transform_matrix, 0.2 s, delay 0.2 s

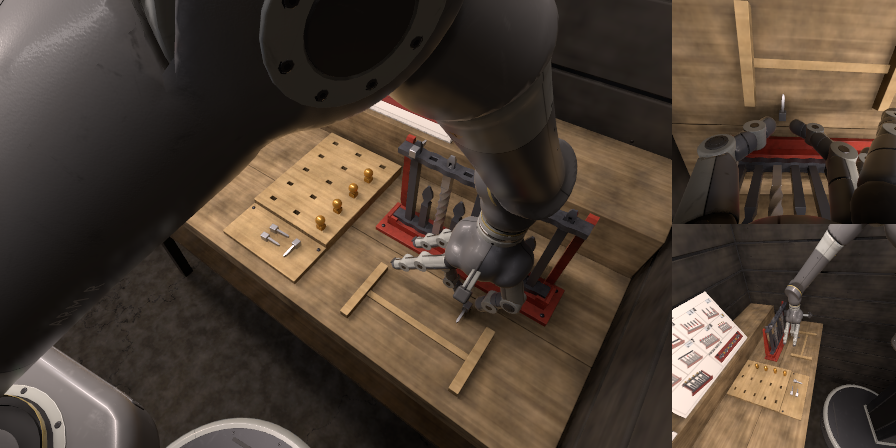R 546 -310 51, 0 2 -100, 20 98 2, 17, tips 0 -23 175, 30 124 158, 0 18 177, -30 120 161. Base. Camera 170 -303 668, 52 33 -79, 47 -88 -6
matrix: -0.980 0.198 0.002 0.546 0.198 0.980 0.019 -0.310 0.001 0.020 -1.000 0.051; gripper: 0.017; thumb: 0.000 -0.023 0.175; index: 0.030 0.124 0.158; middle: 0.000 0.018 0.177; ring: -0.030 0.120 0.161
base: 0.000 0.000 0.000

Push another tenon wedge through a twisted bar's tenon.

matrix: -0.980 0.198 0.002 0.546 0.198 0.980 0.020 -0.309 0.002 0.020 -1.000 0.030; thumb: 0.000 -0.020 0.176; middle: 0.000 0.018 0.178; ring: -0.030 0.125 0.157
